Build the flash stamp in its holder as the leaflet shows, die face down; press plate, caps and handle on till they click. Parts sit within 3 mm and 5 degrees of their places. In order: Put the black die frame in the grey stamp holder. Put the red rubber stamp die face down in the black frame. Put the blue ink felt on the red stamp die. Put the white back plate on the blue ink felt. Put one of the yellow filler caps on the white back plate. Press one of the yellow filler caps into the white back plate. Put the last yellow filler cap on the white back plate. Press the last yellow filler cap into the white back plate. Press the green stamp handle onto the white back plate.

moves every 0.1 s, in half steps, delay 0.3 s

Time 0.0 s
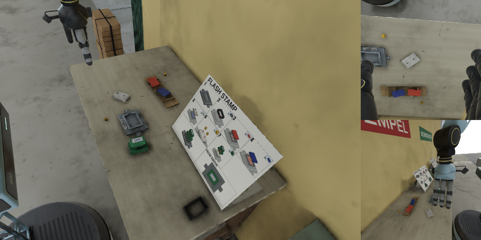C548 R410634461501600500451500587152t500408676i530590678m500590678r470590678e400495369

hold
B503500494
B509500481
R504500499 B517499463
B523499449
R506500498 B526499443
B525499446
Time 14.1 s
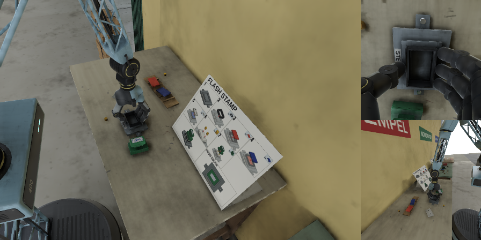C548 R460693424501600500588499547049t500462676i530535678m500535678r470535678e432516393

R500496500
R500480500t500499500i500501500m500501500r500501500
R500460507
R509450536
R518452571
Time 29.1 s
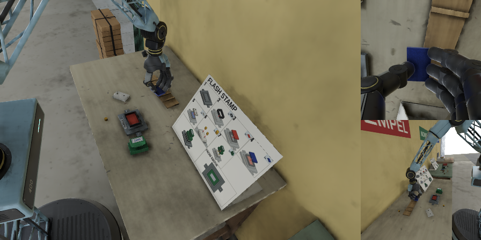C548 R486684466507599492578500562018t500477676i530519678m500519678r470519678e431531410

R483492470
R468490449503504500500
R456494430504508502500
R450496415505512504500
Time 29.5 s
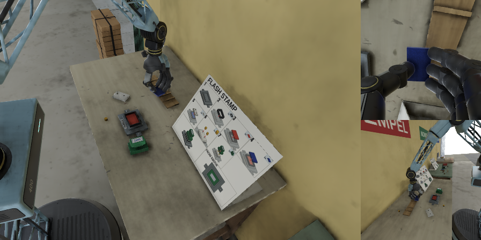C548 R485683465507599491578500562018t500477676i530519678m500519678r470519678e431531410

R447498408505512504500
R445498409505512504500
R444500414505512506500
R453502423505512506500
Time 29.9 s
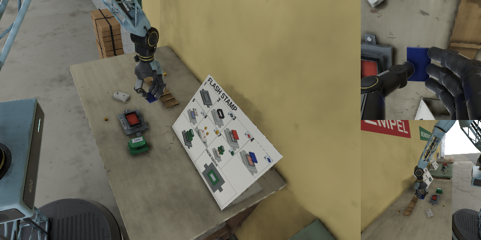C548 R475682448505600495582499557018t500477676i530519678m500519678r470519678e427519400

R462504431504510505500
R467504445502508503500
R472506456501506504500
R484510472500504503500
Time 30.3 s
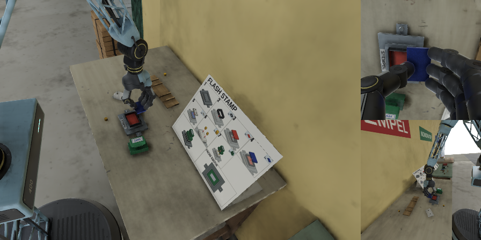C548 R465682432502600499587499550018t500477676i530519678m500519678r470519678e427511392

R494514485
R495512494
hold
hold
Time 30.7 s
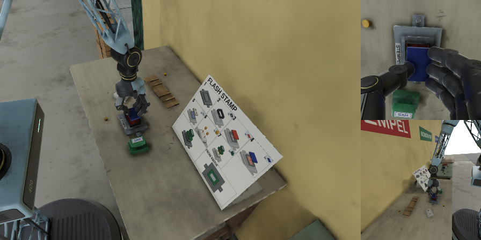C548 R461684425501600499588500547018t500477676i530519678m500519678r470519678e428510389

hold
R501506502502500506500
R498514501501500512500
R500516500501500512500
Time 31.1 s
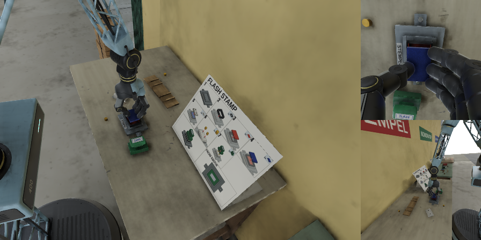C548 R461685425500600499588500547018t500477676i530519678m500519678r470519678e428511390

R497514500
R499510498
R499508498501500502500
R503506500
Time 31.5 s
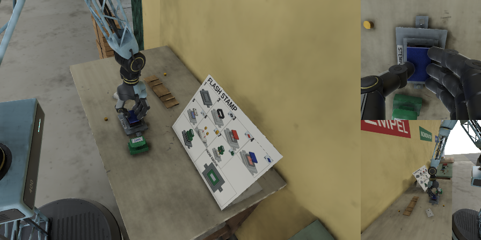C548 R461688425494600500588505547018t500477676i530519678m500519678r470519678e434513388

R507502500
R509500498
R508502497500500497500
R502502499501500494500
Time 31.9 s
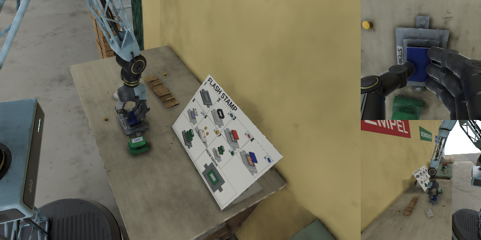C548 R461689425493600500588506547018t500477676i530519678m500519678r470519678e436514389

R496502501498500491500
R494502502498500491500
R492504503500500493500
hold
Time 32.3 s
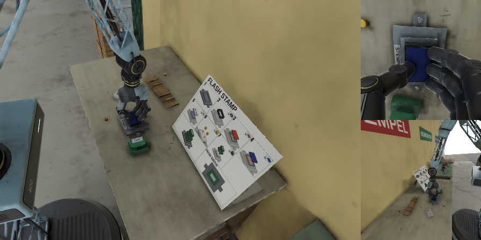C548 R461690425497600500588503547018t500477676i530519678m500519678r470519678e434514390

hold
hold
hold
Rt500513495i500493498m500494498r500494498
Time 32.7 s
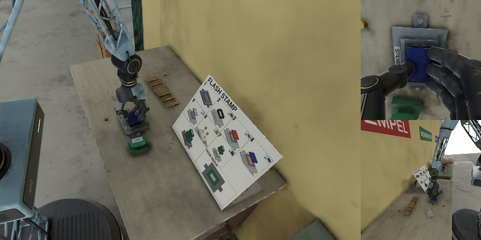C548 R461690425500600500588500547018t500477676i530519678m500519678r470519678e431514392

Rt500506497i500498499m500499499r500498499
Rt500498499i500504500m500504500r500504500
Rt500495500i500506500m500506500r500505500
Rt500494500r500506500
Rt500496500r500503500
Rm500501500
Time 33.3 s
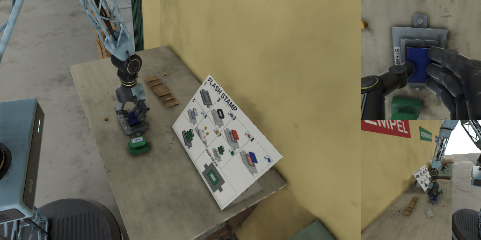C548 R461690425500600500588500547019t500478676i530520678m500520678r470520678e431514392

hold
R499490498
R499470498
R490456517500490500500
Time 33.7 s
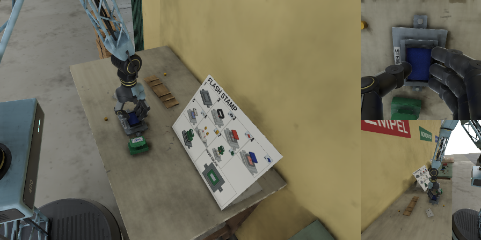C548 R461690425500600500588500547029t500473676i530525678m500525678r470525678e431514392

R474456549500474500500
R459470580500460500500
R452486593499454498500
R450498597500454500500
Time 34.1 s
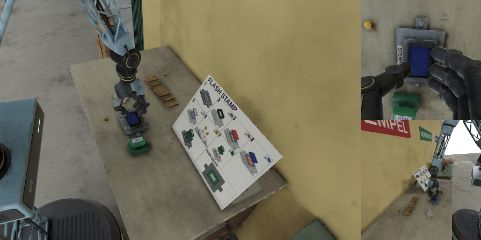C548 R458683429500600500584500554029t500472676i530525678m500525678r470525678e427510389

R450506601500454500500
R455510598500456500500
R458512588500460500500
R465512573503466500500
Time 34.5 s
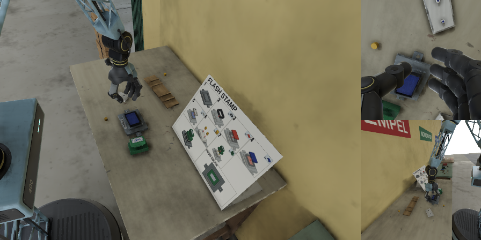C548 R449681446500600500566500576029t500472676i530525678m500525678r470525678e422511394

R473514557503472500500
R481518539502480499500
R490522520502486499500
R496518505
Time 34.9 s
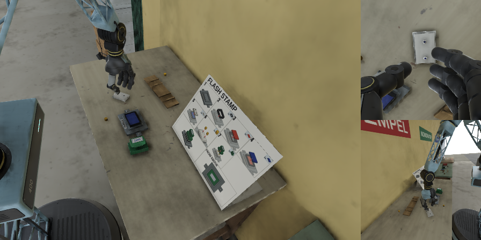C548 R441684464500600500543500591029t500472676i530525678m500525678r470525678e420518402

hold
R502502499
hold
hold
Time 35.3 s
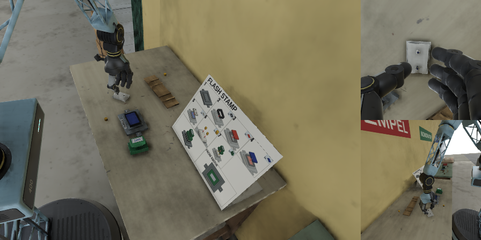C548 R439688467501600500535500594029t500472676i530525678m500525678r470525678e420522407

hold
hold
R502498499
hold
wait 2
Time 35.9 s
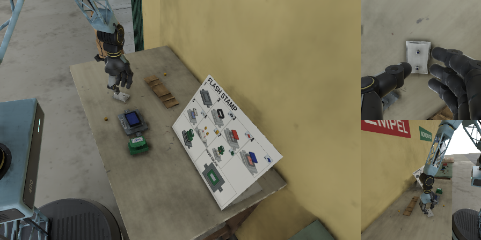C548 R440688467501600500535499594029t500472676i530525678m500525678r470525678e420522407

R500510497t500501500i500497500m500498500r500498500
R500520497i500498500m500499500r500499500
R500528497498500501500t500505499i500497499m500497499r500497499
R500528497t500502500i500499500m500498500r500498500
R499526496t500503499i500497499m500498499
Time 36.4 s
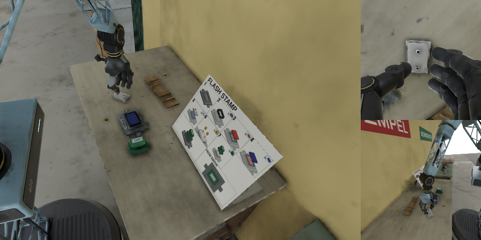C548 R440688467501600500535499594029t500473676i530525678m500525678r470525678e420522407

R500522497t500507498i500495499m500496499r500496499
R502516499t500500501i500499500m500499500r500499500
R502510499i500502500m500501500r500501500
Ri500503501m500502501
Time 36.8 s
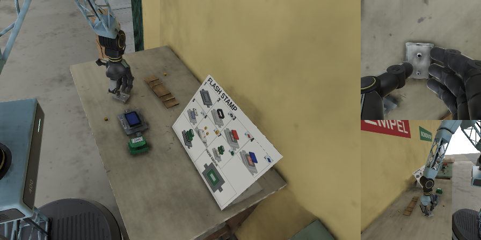C548 R440694466500600499535500594024t500475675i530522678m500522678r470522678e422526410

hold
Rt500496501
Rt500496502
Rt500495502
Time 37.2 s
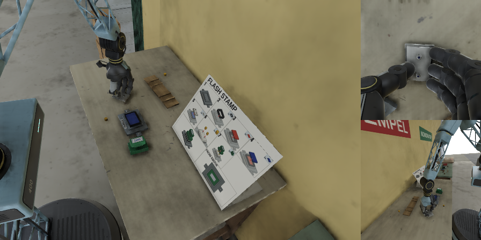C548 R440696467500600499535500594021t500478675i530522678m500522678r470522678e422527410

R499500498
R499496498t500495502
R499496498t500498501
R499496498t500501500
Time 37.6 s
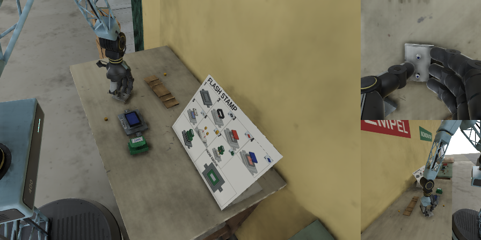C548 R440695467500600499535501594022t500477675i530523678m500523678r470522678e422527410

R499504498t500502499
R500510500
hold
hold
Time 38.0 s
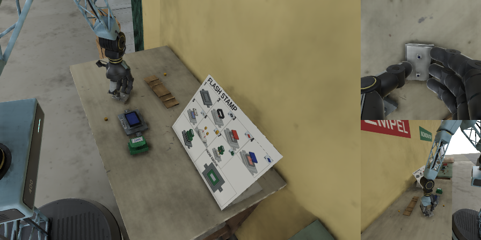C548 R440695466500600500535500594026t500474677i530523678m500523678r470522678e422526410

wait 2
Rt500503500i500496500m500496500r500497500
Rt500505500i500494500m500495500r500496500
Rm500495500r500496500
Rt500505500i500494500m500494500r500496501
R499502498t500501499i500493499m500499499r500501500
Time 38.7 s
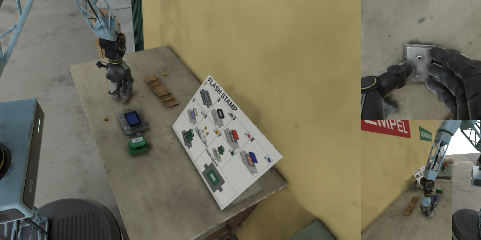C548 R440696466500600500535500594021t500476676i530521679m500521678r470520678e422527411

Rt500501499i500493499
R499494496500502500500t500505498i500496498m500496499r500497499
R499480496t500510497i500494498m500494499r500494499
R504464489500508500500t500515495i500492497m500492498r500492498
R511452477500516500500t500514495r500494498
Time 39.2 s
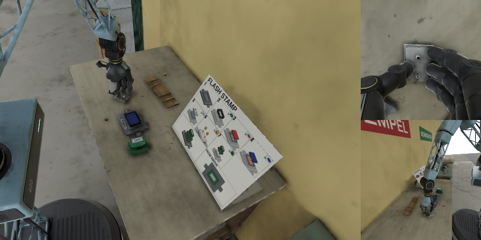C548 R440696467500600500535500594019t500476676i530518679m500518678r470520678e422527410

R515452469500520500500t500509497i500495498m500495499r500496499
R513464473500516500500t500494503i500502501m500502501r500502501
R508480484500510500500t500496504i500499502m500500502r500500502
R504492492t500498504m500498502r500499502
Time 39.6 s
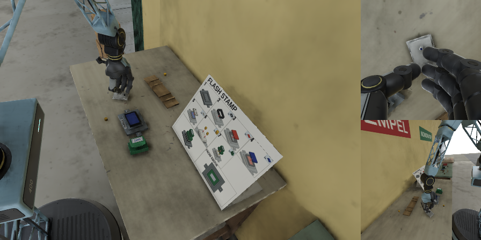C548 R441687462500600500544500590000t500490672i530510676m500511676r470512676e421520404

Rt500502502i500496501m500497501r500497501
Rt500504500i500496500m500495500r500495500
Rt500502499i500499499m500498499r500499499
R500490500t500499499i500501499m500500499r500501499
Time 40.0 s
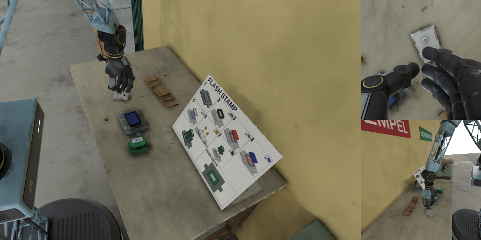C548 R442684460500600500548499588001t500486676i530509678m500510679r470511678e420517402

R500474500t500493500i500508500m500507500r500508500
R496466508500490500500t500488501i500515501m500509500r500513501
R491470519500472500500t500487500i500515500m500515500r500513500e492490493
R489492528497458500500m500511500r500509500e502506506
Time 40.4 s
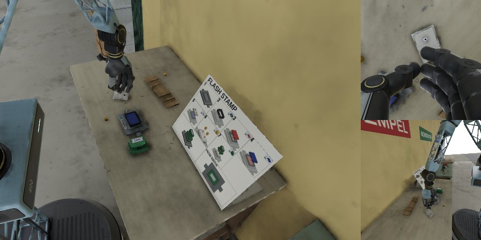C548 R442682460500600500548500588001t500486676i530510678m500510678r470512677e420516401

R487520529497456500500i500505500e513524521
R491538524500462500500e519532526
R495540516501468502500
R496532508500476500500
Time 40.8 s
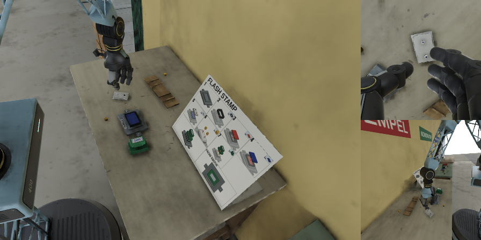C548 R441679464501600499528500596026t500474676i530524678m500523678r470524678e419515400

R500524503502486499500
R497516500502494499500
hold
hold
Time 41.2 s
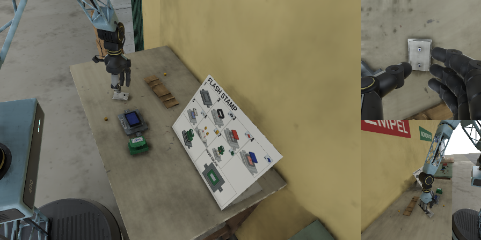C548 R440687467501600499508501600028t500473676i530525678m500525678r470525678e423521405

hold
R500508500t500501500i500499500m500498500r500499500
R498518501m500499500
R498526501t500505499i500497499m500497499r500498499
R497528500t500502500i500498500m500499500r500498500
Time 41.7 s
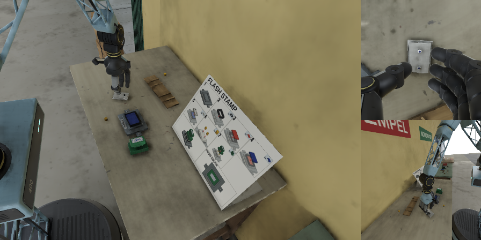C548 R439689467501600500507500600028t500473676i530524678m500524678r470525678e423523406

R500524497t500503499i500498500m500497499r500498500
R502520499t500500501i500500501m500500501r500500501
R502516499t500501500i500499500m500499500
R502510499t500499500i500501500m500501500r500499500
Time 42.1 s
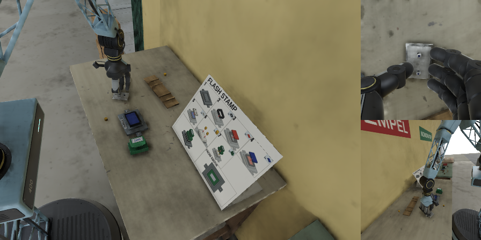C548 R439694467501600500507500600023t500476675i530522678m500523678r470523678e424525408

R500504500t500499500i500501500r500499500
Ri500501500
Rt500499501
hold
Rt500500501i500499500m500499500r500498500
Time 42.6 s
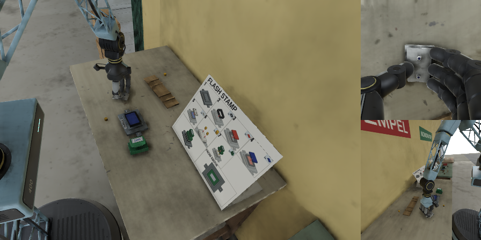C548 R439696467501600500507500600023t500476675i530522678m500522678r470522678e424528410

Rt500503501i500496500m500496500r500495500
Rt500504500r500495500
Rt500505500i500496500m500496500r500495500
Rt500505500i500495500m500495500r500494500
R502502499t500501500i500501500m500501500r500493499
R502500499i500501500m500501500r500493499
R500486497501502502500t500505498i500497499m500498499r500496498
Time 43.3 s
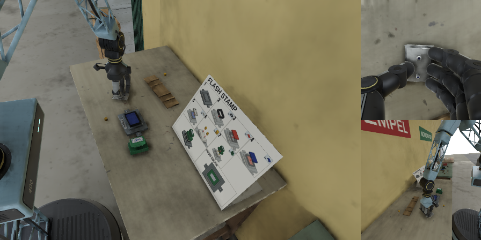C548 R439696468501600500506500600019t500477676i530519678m500519678r470519679e424527410

R502470493501506502500t500510496i500494498m500495498r500494497
R508454487500516500500t500515495i500492498m500492498r500492497
R511452477500524500500t500514495r500491497
R511458477498522501500i500497499
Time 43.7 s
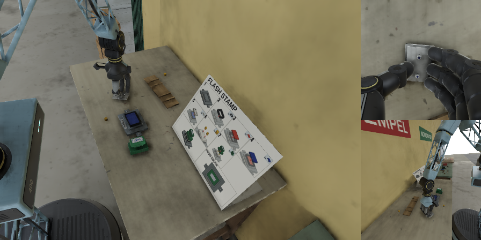C548 R439694467501600500507500600018t500477676i530518678m500519678r470518679e424527409

R510470480498516501500
R506486491500508500500r500487495
R500496497500504500500
hold
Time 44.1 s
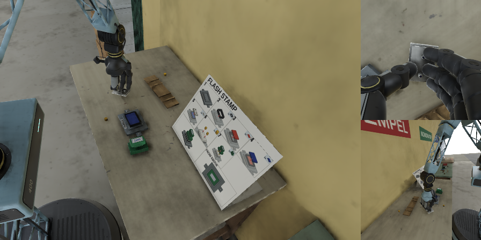C548 R441685463500600500521500598007t500482675i530512676m500512676r470522680e423520403

hold
R508492487
R516484471500502500500
R524484448502518499500
